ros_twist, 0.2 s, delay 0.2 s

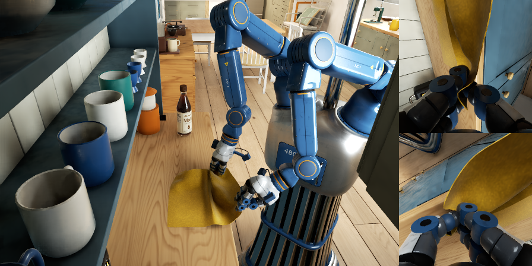R 413 -202 950, 25 -16 -95, 93 31 19, 0, tips 0 -18 113, 17 -3 113, -17 -3 114. L 504 -34 961, 54 -55 -63, -44 45 -77, 0, tips 0 2 115, 22 -3 117, -19 -6 119. Camera 1069 286 1588, -64 -57 -51, -66 75 1

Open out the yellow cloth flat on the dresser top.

right_twist: {linear: {x: 0.055, y: -0.082, z: 0.095}, angular: {x: -0.32, y: 0.06, z: 0.57}}
right_gripper: {position: 0.000}
right_thumb: {thumb_x: 0.000, thumb_y: 0.000, thumb_z: 0.000}
right_index: {index_x: 0.000, index_y: 0.000, index_z: 0.000}
right_middle: {middle_x: 0.000, middle_y: 0.000, middle_z: 0.000}
left_twist: {linear: {x: 0.066, y: -0.107, z: 0.136}, angular: {x: -0.18, y: -0.16, z: 0.00}}
left_gripper: {position: 0.000}
left_thumb: {thumb_x: 0.000, thumb_y: 0.000, thumb_z: 0.000}
left_index: {index_x: 0.000, index_y: 0.000, index_z: 0.000}
left_middle: {middle_x: 0.000, middle_y: 0.000, middle_z: 0.000}
